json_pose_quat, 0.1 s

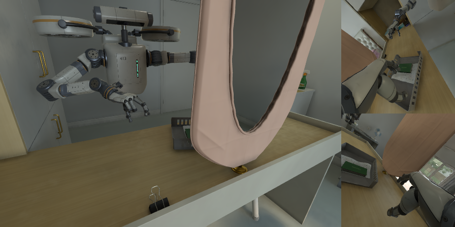R 446 -58 171, 36 31 -88, 67 57 48, 83, tips 15 -2 125, 24 96 126, 7 96 125, -10 40 67, -21 39 60. L 370 429 218, 4 -14 -99, -27 95 -15, 63, tips 15 -8 124, 24 -86 125, 7 -86 126, -10 -41 66, -22 -40 59. Camera 1089 -229 438, -83 43 -36, 45 89 2
{"right": {"position": [0.446, -0.058, 0.171], "rotation": [0.101, 0.405, 0.881, 0.224], "gripper": 0.083, "thumb": [0.015, -0.002, 0.125], "index": [0.024, 0.096, 0.126], "middle": [0.007, 0.096, 0.125], "ring": [-0.010, 0.040, 0.067], "little": [-0.021, 0.039, 0.060]}, "left": {"position": [0.370, 0.429, 0.218], "rotation": [0.011, -0.136, 0.988, -0.074], "gripper": 0.063, "thumb": [0.015, -0.008, 0.124], "index": [0.024, -0.086, 0.125], "middle": [0.007, -0.086, 0.126], "ring": [-0.010, -0.041, 0.066], "little": [-0.022, -0.040, 0.059]}}

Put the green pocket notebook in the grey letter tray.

{"done": true}
